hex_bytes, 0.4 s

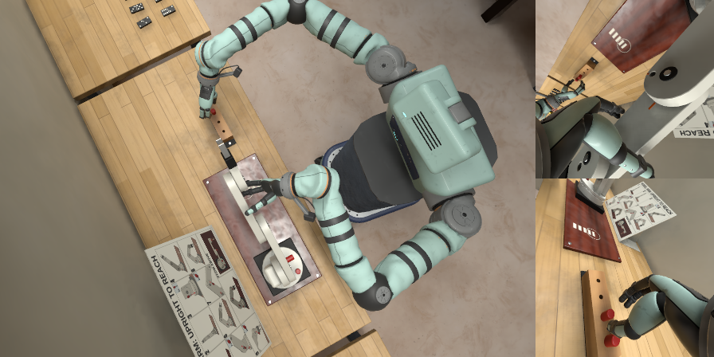R -179 1168 399, 0 100 0, -37 0 -93, 32, tips 13 17 104, 18 62 105, 4 62 105. L -58 938 78, -88 0 -47, 30 -78 -56, 81, tips 13 10 103, 18 -89 104, 4 -90 105. Base. Camera 2055, 0 99 14, 100 0 0

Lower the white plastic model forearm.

8078098FE800800800980800800800800800800800800800800800800800800800000800800800800800800800800800800800800
